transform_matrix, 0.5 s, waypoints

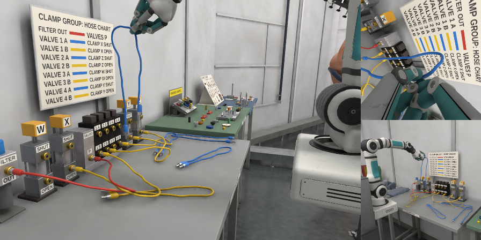R 643 76 482, 81 1 -58, 19 -95 25, 14, tips 0 -9 147, -20 7 93, 16 21 147, -5 8 146, 12 4 124. Base. Camera 159 806 393, 40 -89 -22, -91 -41 1
matrix: 0.550 0.194 0.812 0.643 0.315 -0.949 0.013 0.076 0.773 0.249 -0.583 0.482; gripper: 0.014; thumb: 0.000 -0.009 0.147; index: -0.020 0.007 0.093; middle: 0.016 0.021 0.147; ring: -0.005 0.008 0.146; little: 0.012 0.004 0.124
base: 0.000 0.000 0.000

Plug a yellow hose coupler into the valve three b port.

matrix: 0.574 0.158 0.804 0.643 0.292 -0.956 -0.021 0.047 0.765 0.247 -0.594 0.465; gripper: 0.000; thumb: 0.000 -0.005 0.145; index: -0.020 0.007 0.094; middle: 0.015 0.021 0.147; ring: -0.003 0.005 0.145; little: 0.013 0.004 0.124
